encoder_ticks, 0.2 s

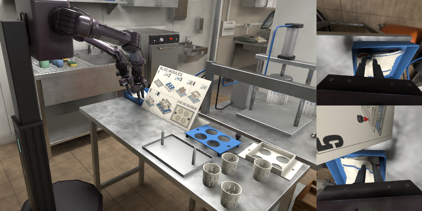R joints 73 13 -112 61 -43 -9 47, 595 -49 901, 28 14 -95, -96 -1 -28, 19. L joints 68 20 -100 63 -44 -11 38, 594 59 904, 26 -21 -94, 96 1 27, 19. Torso joints 910. Base. Camera -347 -1293 1501, 61 69 -39, 76 -65 4
2884,2198,770,2741,1561,1941,2583,19,2817,2271,905,2762,1548,1917,2476,19,910,0,0,2048

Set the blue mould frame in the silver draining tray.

2911,2214,791,2774,1502,1966,2598,19,2853,2300,937,2831,1453,1920,2527,19,910,0,0,2048
